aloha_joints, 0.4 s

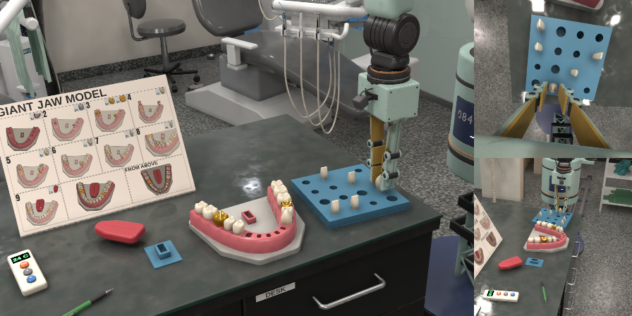R joints -11 43 143 1 -7 15, 489 85 53, 0 0 -100, -10 -100 0, 32. Torso joints 155. Base. Camera 1235 996 689, -35 -83 -45, -91 42 -6
[-0.186, 0.757, 2.502, 0.023, -0.113, 0.262, 0.18, 0.155, 0.000, 0.000, 0.000]

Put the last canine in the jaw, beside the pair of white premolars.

[-0.186, 0.757, 2.502, 0.023, -0.114, 0.262, 0.00, 0.155, 0.000, 0.000, 0.000]
